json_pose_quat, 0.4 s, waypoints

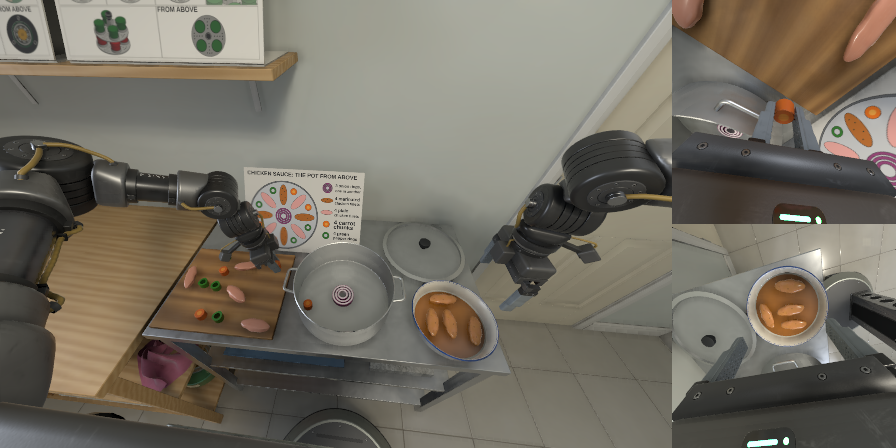R 439 -319 226, 0 0 -100, -100 2 0, 110. L 517 235 98, 9 -22 -97, 92 40 0, 25. Base. Camera 131 9 665, 71 7 -70, 10 -99 0
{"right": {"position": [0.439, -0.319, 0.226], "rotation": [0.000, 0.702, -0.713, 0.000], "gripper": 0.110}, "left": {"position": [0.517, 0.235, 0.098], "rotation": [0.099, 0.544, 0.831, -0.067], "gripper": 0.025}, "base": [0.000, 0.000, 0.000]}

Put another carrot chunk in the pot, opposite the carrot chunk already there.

{"right": {"position": [0.439, -0.320, 0.226]}, "left": {"position": [0.520, 0.154, 0.134], "rotation": [0.098, 0.545, 0.830, -0.067], "gripper": 0.017}, "base": [0.000, 0.000, 0.001]}
